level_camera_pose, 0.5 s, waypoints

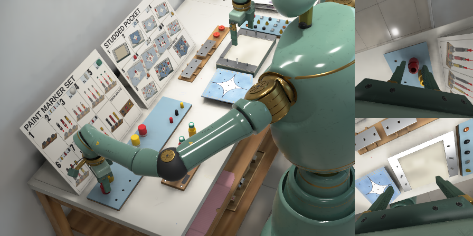R 112 1236 1710, 0 100 0, 58 0 81, 110. L -389 1330 1097, 1 100 -1, -54 1 84, 42. Base. Camera 1379, -8 69 72, 99 11 0
R528809677500600500558500581110 L403832524501600499446501584042 B500500500

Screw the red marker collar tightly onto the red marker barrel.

R528809678500600500558500581110 L403837524500600499446501584042
